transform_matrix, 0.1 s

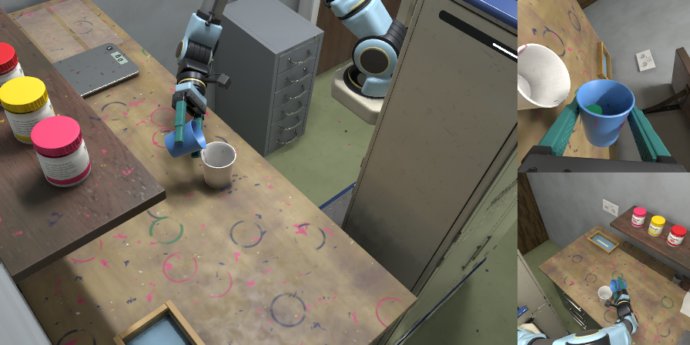R 676 -214 1033, 61 74 -28, 50 -9 86, 62. Camera 1094 429 1837, -46 -46 -76, -76 65 7
matrix: -0.619 0.495 0.610 0.676 0.664 -0.086 0.743 -0.214 0.420 0.865 -0.275 1.033; gripper: 0.062

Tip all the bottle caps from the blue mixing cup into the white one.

matrix: -0.694 0.386 0.608 0.672 0.666 0.023 0.745 -0.210 0.274 0.922 -0.273 1.036; gripper: 0.060
